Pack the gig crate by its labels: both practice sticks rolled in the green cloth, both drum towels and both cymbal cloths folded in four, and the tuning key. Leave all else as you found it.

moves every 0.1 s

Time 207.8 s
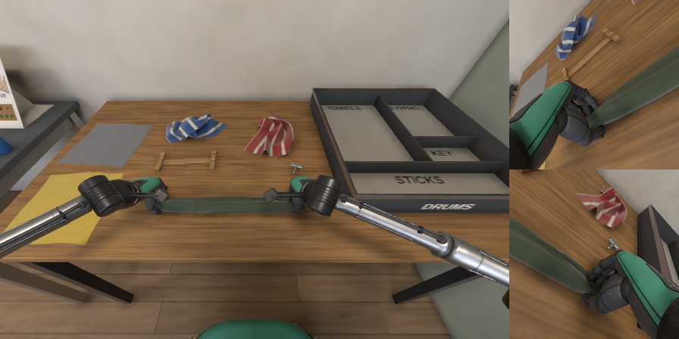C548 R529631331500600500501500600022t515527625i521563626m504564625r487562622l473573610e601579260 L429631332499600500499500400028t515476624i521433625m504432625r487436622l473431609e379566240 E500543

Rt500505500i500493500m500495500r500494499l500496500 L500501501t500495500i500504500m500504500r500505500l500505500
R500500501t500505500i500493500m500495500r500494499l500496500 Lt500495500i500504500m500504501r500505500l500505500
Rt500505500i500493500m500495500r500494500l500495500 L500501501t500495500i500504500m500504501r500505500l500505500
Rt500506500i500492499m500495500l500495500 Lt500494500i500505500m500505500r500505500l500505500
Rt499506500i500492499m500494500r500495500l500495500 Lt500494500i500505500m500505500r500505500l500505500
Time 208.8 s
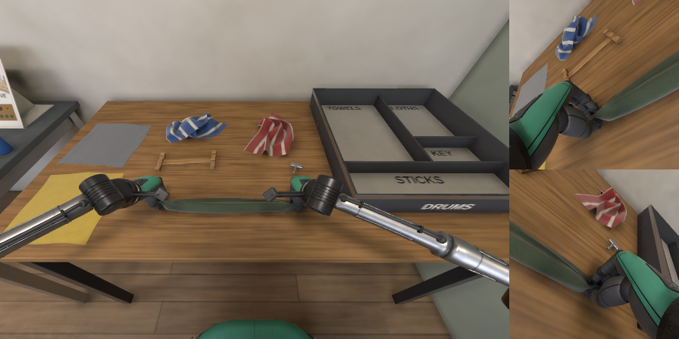C548 R529631332500600500501500600000t515535625i521550625m504549626r487547622l472555610e601579260 L429631332499600500499500400001t515463625i521446626m504447626r487453622l473447610e379566240 E500543

Rt501512497i499493498m500500499 Lt500495500i500507499m500506500
Rt501514496i499493497l501495499 Lt500493500i500507498m500506500
Lt500493498m500502499
Ri499491497 Lt501487496i499509497m501503498
Lt501485495i499510496m501504497
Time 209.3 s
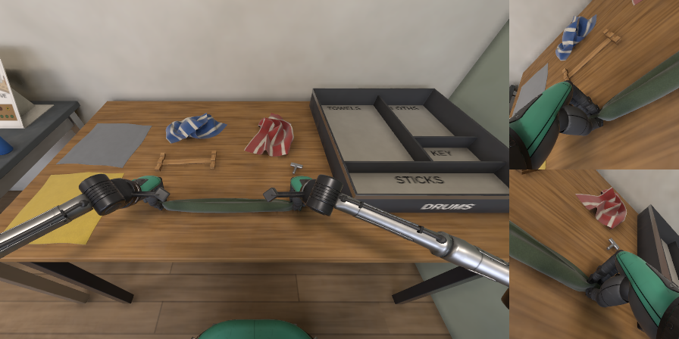C548 R529631332500600500501500600000t515537625i522551626m504550625r487547622l473549609e601579260 L429631332499600500499500400000t515463626i522448626m504450626r487453622l473451609e379566240 E500543

Rm501498499
Lm500504498
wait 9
L500502500
Rt502518493i498488495m500496498 L500501500t501479493i497514495m501504498
R500499501t503527488i497483492m500494496 Lt503470487i497518492m501507496
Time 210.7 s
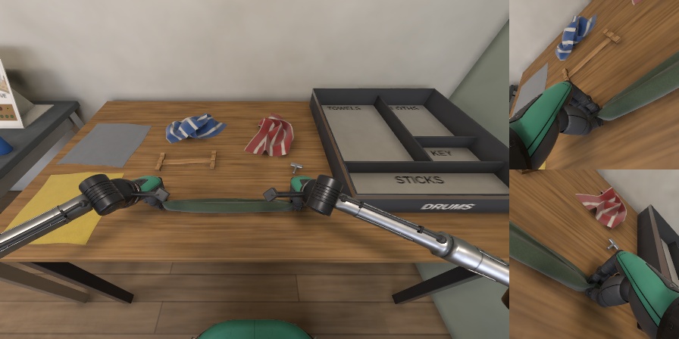C548 R529631332500600500501500600000t515537625i522551626m504550625r487547622l473549609e601579260 L429631332499600500499500400000t515462626i522447626m504452625r487453622l473451609e379566240 E500543

Rt504530486i497481491m500493496 L499500500t503468485i497521491m501508496
R500498500 Lt504468485
R500498500 L500499500
R500497500 L500497500t503468485
R500496500 L500496500
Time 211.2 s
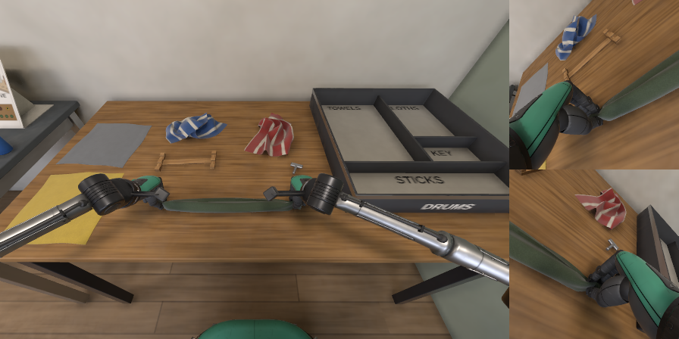C548 R529630332500600500501500600000t515539624i523551626m503550624r487547622l473549609e601579260 L429630332499600500499500400000t516461625i523447626m505452626r487453622l473451609e379566240 E500543

R500495500 L500494500
R501494500 L500493499
R501492500 L500492500
R501490500 L500491500
R500489500 L500490500
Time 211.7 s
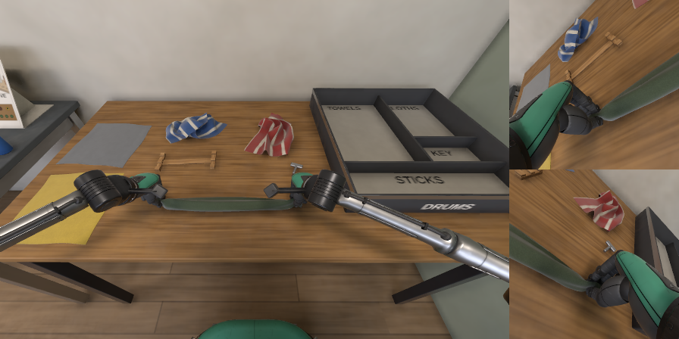C548 R529626332500600500501500600000t515539624i523551626m503550624r487547622l473549609e602578261 L429627332499600500499500400000t516461625i523447626m505452626r487453622l473451609e378564240 E500543

R500489501 L500489500
R500488501 L500488500
R500487500 L499488500
L499492500
R500497499 L500496500
